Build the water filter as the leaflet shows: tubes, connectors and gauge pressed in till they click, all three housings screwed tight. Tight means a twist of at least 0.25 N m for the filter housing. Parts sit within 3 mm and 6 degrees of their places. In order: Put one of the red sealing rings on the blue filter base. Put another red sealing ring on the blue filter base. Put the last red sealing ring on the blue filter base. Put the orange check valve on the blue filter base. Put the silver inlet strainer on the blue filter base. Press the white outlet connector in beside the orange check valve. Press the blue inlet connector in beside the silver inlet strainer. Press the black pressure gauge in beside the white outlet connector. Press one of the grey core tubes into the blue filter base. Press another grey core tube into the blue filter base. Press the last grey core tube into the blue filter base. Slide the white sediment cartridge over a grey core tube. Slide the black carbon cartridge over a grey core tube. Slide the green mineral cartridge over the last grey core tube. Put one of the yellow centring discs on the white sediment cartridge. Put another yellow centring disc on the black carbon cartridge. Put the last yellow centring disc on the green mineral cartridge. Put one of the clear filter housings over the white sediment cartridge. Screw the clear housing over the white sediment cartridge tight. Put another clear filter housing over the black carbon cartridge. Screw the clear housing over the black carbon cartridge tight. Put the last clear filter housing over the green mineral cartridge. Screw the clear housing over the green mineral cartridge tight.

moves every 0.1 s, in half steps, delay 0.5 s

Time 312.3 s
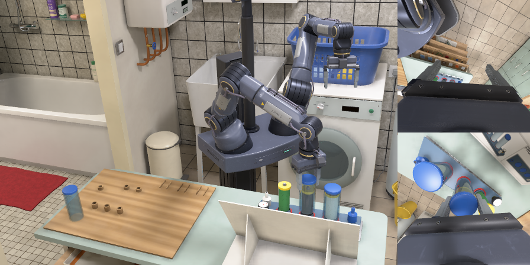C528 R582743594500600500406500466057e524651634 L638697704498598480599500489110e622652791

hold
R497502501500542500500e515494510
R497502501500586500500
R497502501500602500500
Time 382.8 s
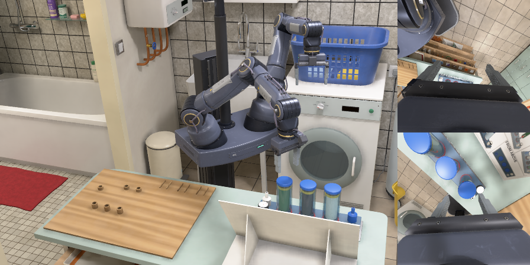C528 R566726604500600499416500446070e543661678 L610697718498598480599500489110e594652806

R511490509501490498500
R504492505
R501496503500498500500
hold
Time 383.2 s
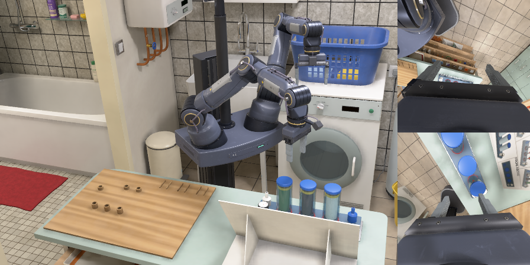C528 R576718609499600500433499426070e542659680 L610697718498598480599500489110e594652806

hold
hold
hold
hold
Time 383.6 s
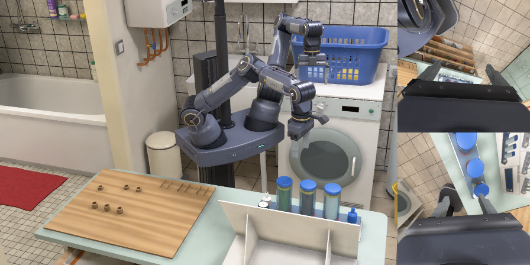C528 R578716611500600500438500421070e542659680 L610697718498598480599500489110e594652805

hold
hold
hold
hold
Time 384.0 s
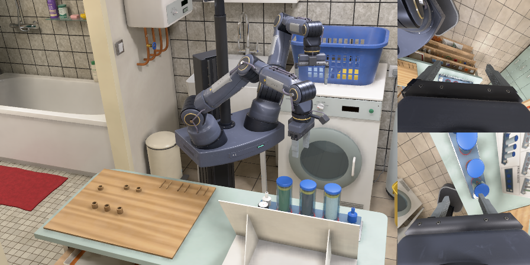C528 R579716611500600500439500421070e542659680 L610697718498598480599500489110e594652806

hold
R497498501
hold
hold
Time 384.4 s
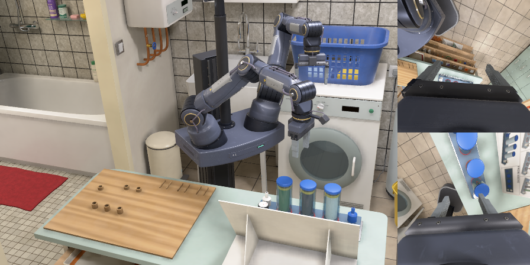C528 R579716611500600500439500421070e542659680 L610697718498598480599500489110e594652806

done
